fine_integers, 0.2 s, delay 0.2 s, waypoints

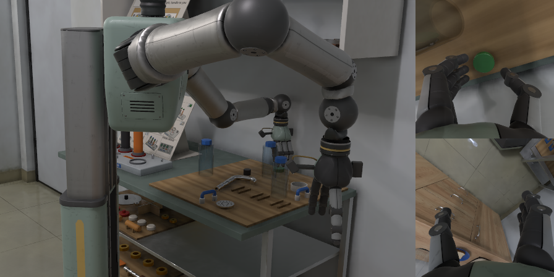R 467 -301 204, 0 0 -100, 0 100 0, 126, tips 0 -75 145, 23 74 147, 0 74 147, -23 74 147. L 471 692 53, 1 -2 -100, -32 95 -2, 60, tips 0 39 145, 23 -37 147, 0 -38 147, -23 -38 147. Base. Camera 242 -1297 614, -3 97 -23, 100 4 2
46745,-30067,20368,-9,-31391,38,12610,0,-7532,14508,2303,7367,14673,0,7367,14673,-2303,7367,14672,47137,69179,5283,-5098,30885,-364,5952,0,3946,14505,2303,-3745,14657,0,-3776,14669,-2303,-3776,14661,0,0,0

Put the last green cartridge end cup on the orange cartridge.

46728,-30040,20383,-9,-31402,27,12610,0,-7528,14510,2303,7360,14675,0,7360,14675,-2303,7360,14675,47094,69139,4317,-5208,30848,-259,5993,0,3984,14507,2303,-3728,14647,0,-3745,14671,-2303,-3771,14665,-34,5,0
